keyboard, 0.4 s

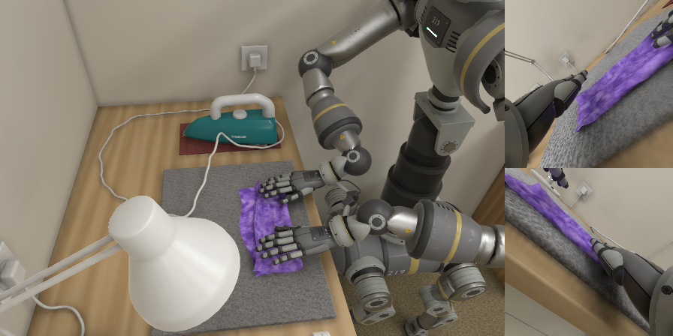R 104 749 657, -38 93 -4, -92 -38 -11, 25, tips 47 87 63, 22 121 81, 4 129 85, -14 121 82, -33 102 74. L 94 716 479, -37 93 -4, 92 38 11, 25, tips 47 -87 62, 23 -120 81, 4 -129 85, -15 -122 82, -34 -103 71. Camera 1633, 1 69 73, 100 -1 0

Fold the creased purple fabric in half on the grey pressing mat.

R> a13 s2 L> a7 f9 x1
